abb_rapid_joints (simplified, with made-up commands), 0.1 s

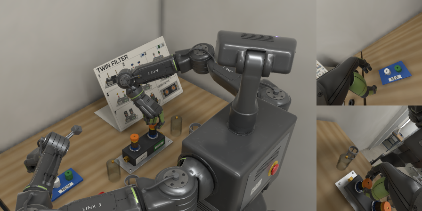R joints 94 16 -112 66 -60 105 30, 460 -133 945, 0 1 -100, -95 -31 0, 25, tips 15 26 124, 23 65 125, 6 66 125, -10 41 57, -22 41 52. L joints 87 63 -95 108 53 -64 65, 528 306 970, 0 0 -100, -99 -17 0, 47, tips 15 -16 124, 24 -78 125, 6 -77 125, -10 -40 66, -22 -39 60. Torso joints 456. Base. Camera -261 610 1862, 53 -57 -62, -73 -69 1
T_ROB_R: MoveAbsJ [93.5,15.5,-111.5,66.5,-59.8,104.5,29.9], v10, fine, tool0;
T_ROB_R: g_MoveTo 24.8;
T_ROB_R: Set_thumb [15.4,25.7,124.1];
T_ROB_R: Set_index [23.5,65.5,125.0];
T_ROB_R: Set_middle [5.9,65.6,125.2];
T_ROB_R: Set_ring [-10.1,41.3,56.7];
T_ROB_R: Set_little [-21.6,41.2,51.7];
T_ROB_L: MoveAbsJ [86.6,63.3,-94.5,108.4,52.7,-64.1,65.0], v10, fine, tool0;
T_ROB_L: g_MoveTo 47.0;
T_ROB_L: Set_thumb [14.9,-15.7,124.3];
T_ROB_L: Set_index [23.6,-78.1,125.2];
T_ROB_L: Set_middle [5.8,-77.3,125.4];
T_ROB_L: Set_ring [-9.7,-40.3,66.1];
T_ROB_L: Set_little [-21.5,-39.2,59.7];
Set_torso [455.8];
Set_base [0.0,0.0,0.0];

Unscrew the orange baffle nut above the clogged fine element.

T_ROB_R: MoveAbsJ [95.4,13.2,-113.4,73.5,-70.9,106.6,10.9], v300, fine, tool0;
T_ROB_R: g_MoveTo 10.4;
T_ROB_R: Set_thumb [15.8,44.6,118.8];
T_ROB_R: Set_index [22.4,58.0,123.0];
T_ROB_R: Set_middle [5.8,55.8,121.4];
T_ROB_R: Set_ring [-10.3,42.6,56.1];
T_ROB_R: Set_little [-21.4,41.5,51.3];
T_ROB_L: MoveAbsJ [86.6,63.3,-94.5,108.4,52.7,-64.2,65.0], v10, fine, tool0;
T_ROB_L: g_MoveTo 47.2;
T_ROB_L: Set_thumb [15.1,-15.5,124.3];
T_ROB_L: Set_index [23.6,-78.2,125.1];
T_ROB_L: Set_middle [5.8,-77.5,125.4];
T_ROB_L: Set_ring [-9.7,-40.4,66.7];
T_ROB_L: Set_little [-20.5,-39.3,59.3];
Set_base [0.0,-0.1,0.0];
